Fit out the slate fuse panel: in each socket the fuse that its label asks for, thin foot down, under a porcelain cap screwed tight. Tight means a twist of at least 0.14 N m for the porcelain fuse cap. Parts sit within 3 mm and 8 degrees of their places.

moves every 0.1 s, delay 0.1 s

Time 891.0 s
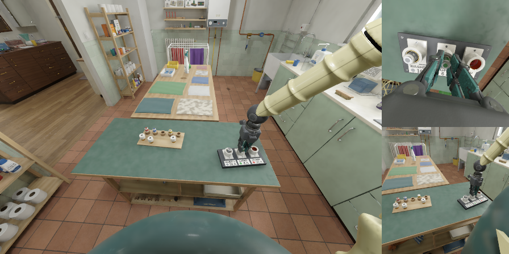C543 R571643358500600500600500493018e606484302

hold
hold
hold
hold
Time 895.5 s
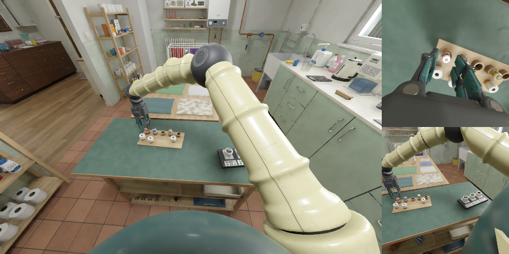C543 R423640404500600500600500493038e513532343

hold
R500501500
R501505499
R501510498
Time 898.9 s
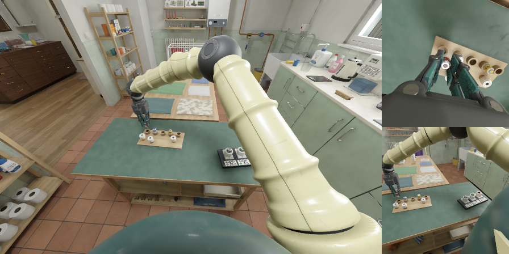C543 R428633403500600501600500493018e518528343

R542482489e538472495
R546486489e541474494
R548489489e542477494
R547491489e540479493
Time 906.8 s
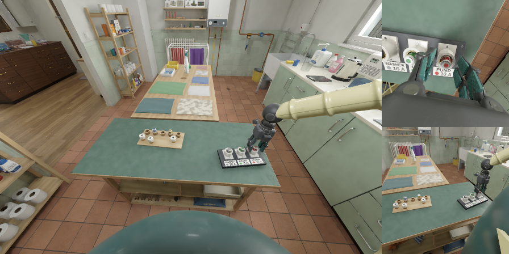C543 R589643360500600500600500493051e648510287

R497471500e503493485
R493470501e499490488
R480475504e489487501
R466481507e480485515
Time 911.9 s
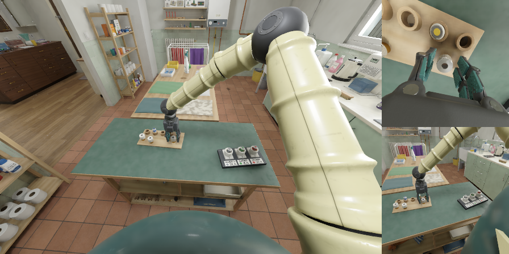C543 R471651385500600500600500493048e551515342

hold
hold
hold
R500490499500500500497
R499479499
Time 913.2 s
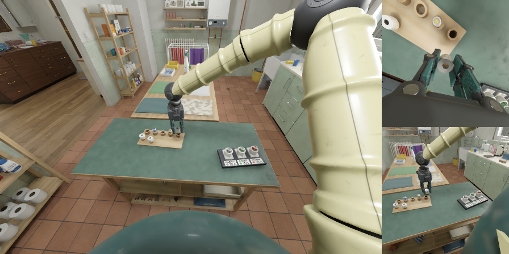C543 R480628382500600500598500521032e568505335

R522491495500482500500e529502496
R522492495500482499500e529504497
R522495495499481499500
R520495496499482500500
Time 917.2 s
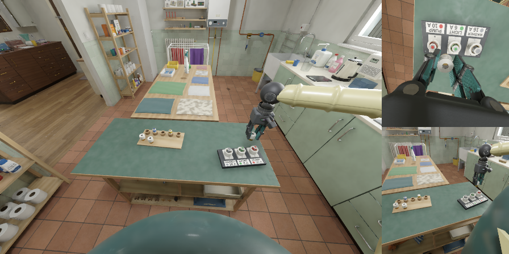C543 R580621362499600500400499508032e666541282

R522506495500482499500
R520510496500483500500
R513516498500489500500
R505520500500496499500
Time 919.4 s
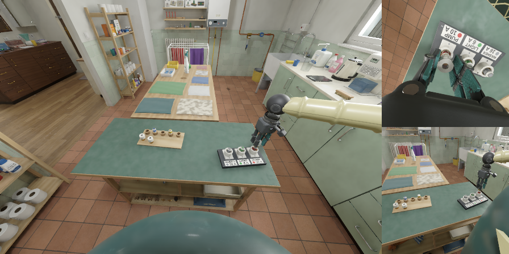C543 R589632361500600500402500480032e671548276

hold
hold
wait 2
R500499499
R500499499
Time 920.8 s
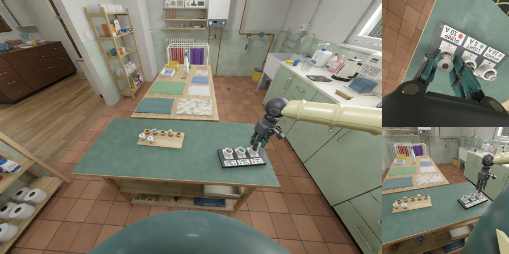C543 R590636360500600500402500480032e671550277

hold
hold
R500499500
hold
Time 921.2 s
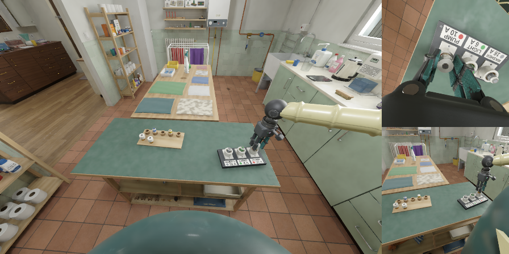C543 R589638360500600500402500480032e671550277

hold
R499501500
R499502500
R499503500
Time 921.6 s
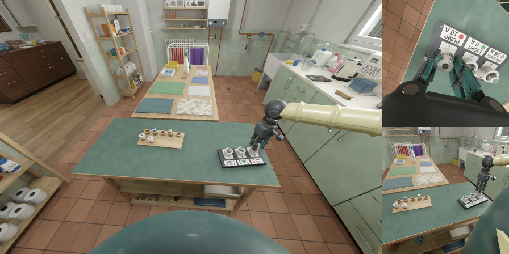C543 R589638360500600500402500480032e671550277

R499503500
R499504500
R499503500
R499504500
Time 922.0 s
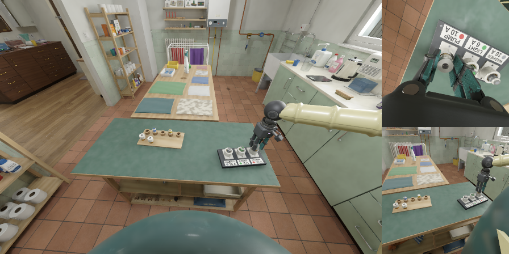C543 R589639360500600500402500480032e671550278

hold
hold
R499504500500515500500
R499504500500529500500e500502501
R498504501500534501500e500502501
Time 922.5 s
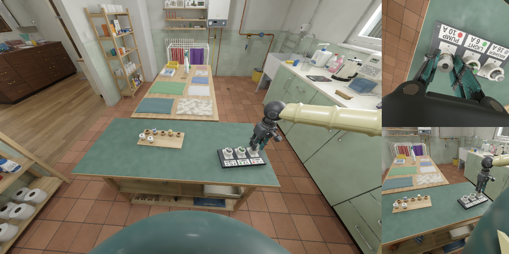C543 R589639360501600500400501495032e671550278

R498503501500535501500e500501501
R498503500500534500500
R498503500500534500500
R498503500500535501500e500501500
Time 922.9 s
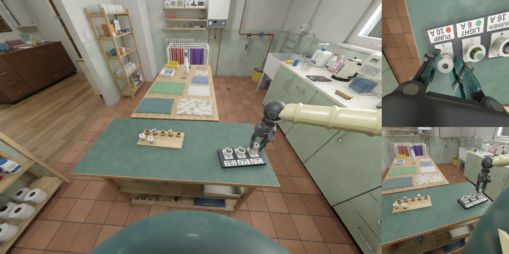C543 R589640360501600500411501545032e671550278

R498502501500535501500
R498502501500535501500
R498501501500535500500e500501501
R498501501501534500500
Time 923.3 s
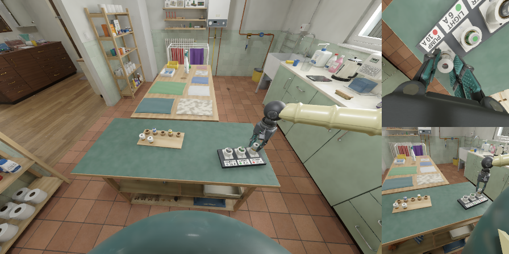C543 R589640360500600499446500584032e670549278

R498501501501532500500
R498501501500520501500
R498501501500507501500
hold
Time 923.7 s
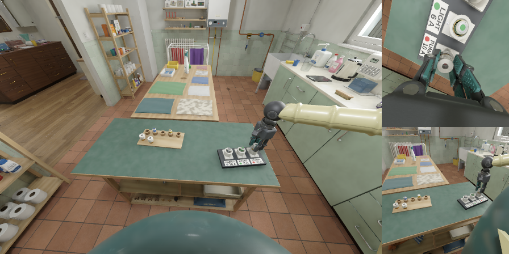C543 R590640360500600499480501598032e670549278

hold
R498500501501513500500
R498500501501527500500
R498500501500531500500e500502501
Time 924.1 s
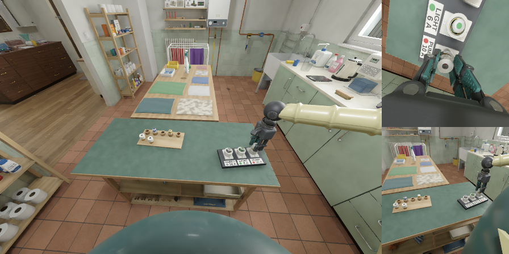C543 R589640360500600500494500600032e670548278

R498501501500531500500
R498501500501532501500
R498501500501532501500
R498501500500532500500
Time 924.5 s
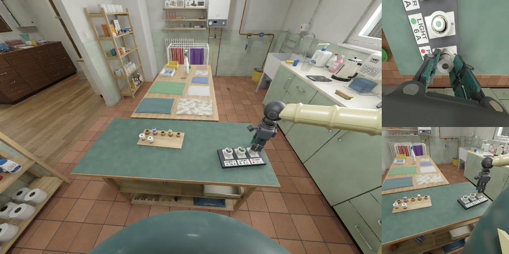C543 R589640360500600500541500591032e670548278

R498501500500532500500e499499501
R498501500500531500500
R499501500500531500500
R499501500500532500500e500499500
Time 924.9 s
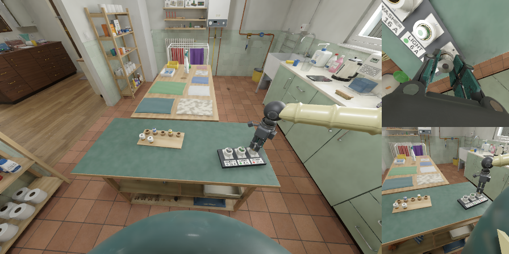C543 R589640360500600500578500562031e670547278

R499501500500532500500
R499501501500531500500e500500501
R499501501500531500500
R499501501501532500500
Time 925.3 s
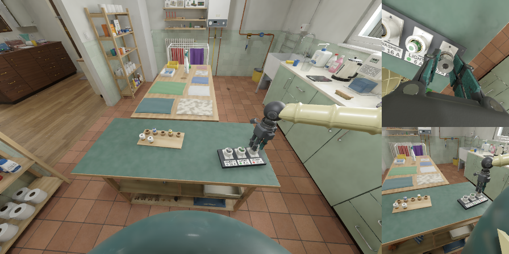C543 R589640360500600500598500519031e670546278

R500501501501530500500e500499499
R500501501500518500500
R500501501500506500500
hold
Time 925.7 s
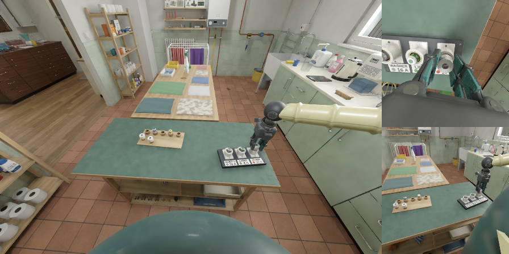C543 R589640360500600500599500485032e670546278

hold
R499501501500515500500
R499502501500529500500e500500501
R500502501500533500500
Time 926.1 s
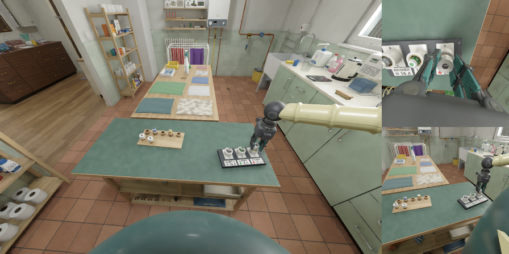C543 R589640360500600500595500470032e669545279

R500502501500534500500
R500502501500534500500e499499501
R500502501500535500500
R500502501501535500500
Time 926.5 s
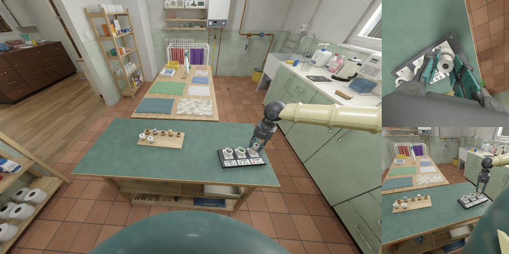C543 R589640360500600500568500427032e669545279

R500502501501534500500e499500501
R500502501500534500500
R499502501500535500500e499498501
R499502501500534500500
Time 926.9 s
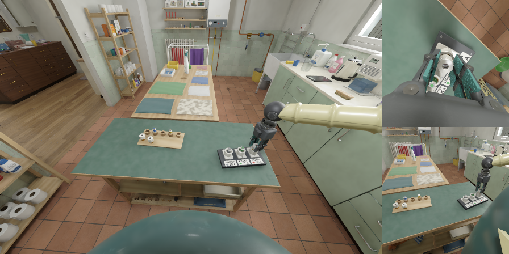C543 R589641360500600500522500402032e669544279

R500502500500534500500e499500501
R500502500500535500500
R500502500500532500500
R500502501500519500500
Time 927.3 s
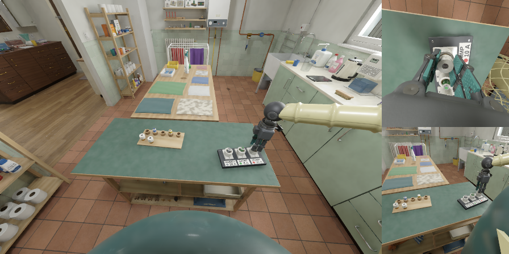C543 R589641360500600500470500405032e668543279

R500502501500507500500
hold
hold
R500502501500499500513
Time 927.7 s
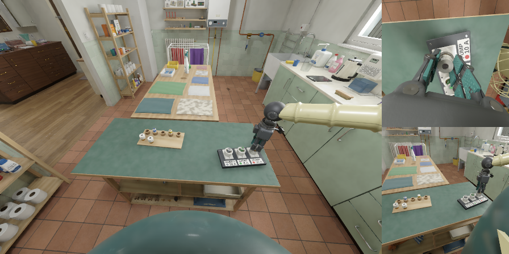C543 R589641360500600500459500409032e668542279

hold
hold
hold
R499499499500497499500e501502500
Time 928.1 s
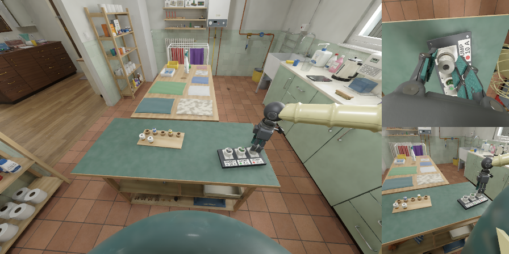C543 R589641360500600500460499408045e668542279

R499499499500480499500e502506500
R499500500500462500500
R500500500500455501500
R499499499500453500500e502503498
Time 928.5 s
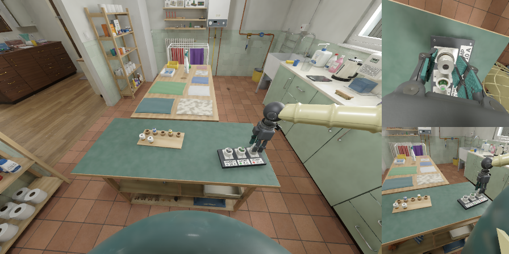C543 R589641360500600500498500400045e668543279

R499499499500453500500
R499499500500453500500
R499499501500453500500e502505500
R499500500500454500500
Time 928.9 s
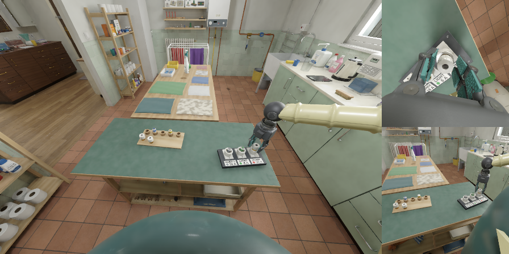C543 R589641360500600500565500424045e669544279

R500501499500454500500
R500500500500453500500e501503499
R499499500500453500500
R499499500500453500500e502504499
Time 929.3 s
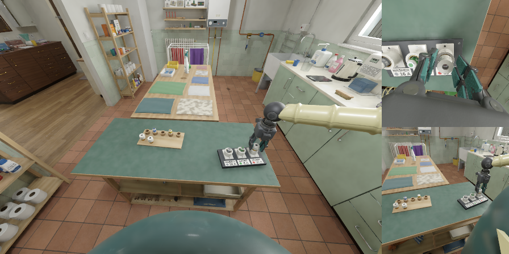C543 R589641360500600500599500485045e669546279

R499499500500454500500
R499500500500454500500
R499499500500453500500e501505500
R499499500500453500500
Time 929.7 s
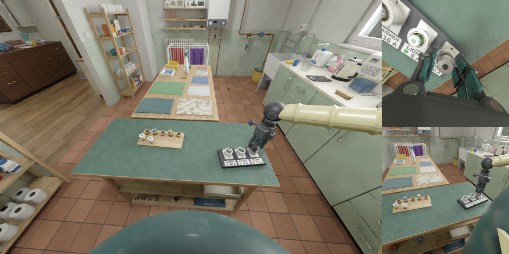C543 R589641360500600500584500554045e670547278

R500500500500453500500
R500499500501453500500e501501498
R499499499501453500500
R499500499500454500500e501505500
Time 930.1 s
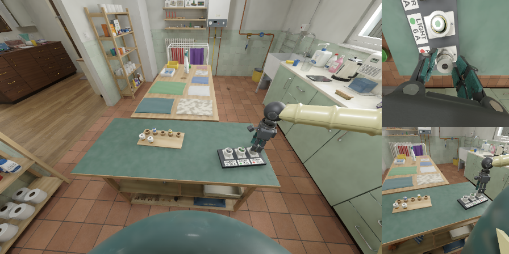C543 R590641360500600500527500596045e670548278

R499500500500454500500
R500500500500453500500
R500499499500453500500e501502499
R499499500500454500500
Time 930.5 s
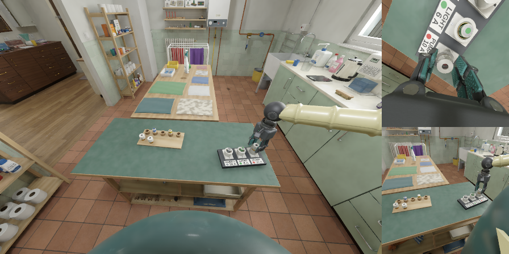C543 R589641360500600500457500590045e670549278

R499500500500454500500e501503500
R499500500500453500500
R499500500500453500500e501504500
R499499500500454500500
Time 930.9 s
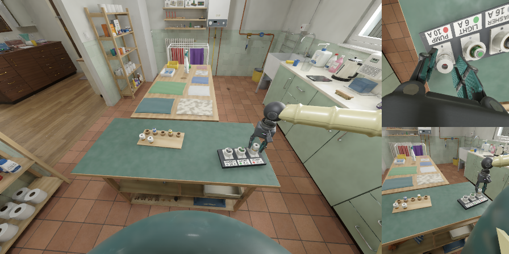C543 R589641360500600500408500539045e671550278

R500499500500454500500
R500499500500456500500e501504500
R500499500500473500500
R500500500
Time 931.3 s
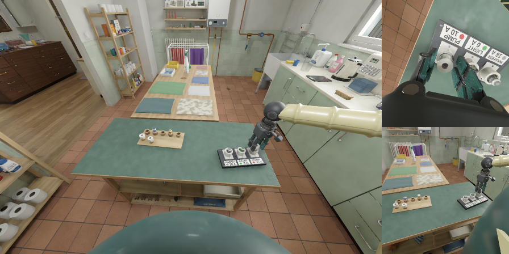C543 R589641360500600500403500475045e671551278

R500500500500499500500
hold
hold
R499500500500500500485
hold
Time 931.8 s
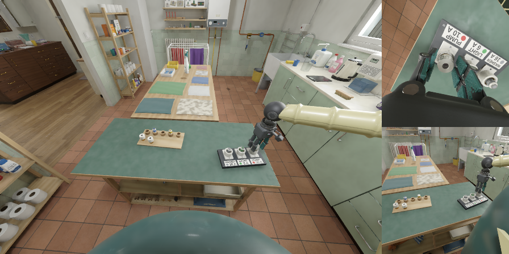C543 R589641360500600500404500472045e671552278

hold
hold
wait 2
R500499500500515500500
R500500500500529500500
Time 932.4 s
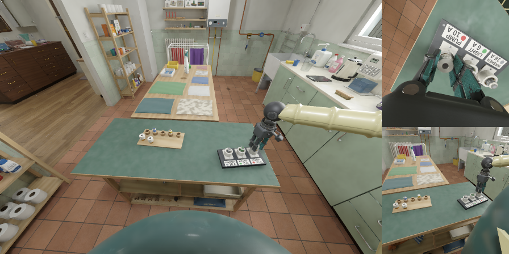C543 R589641360500600500404500472031e671552278

R500500500500533500500
R499500500500534500500e500500500
R499500500500534499500
R499500500500534499500
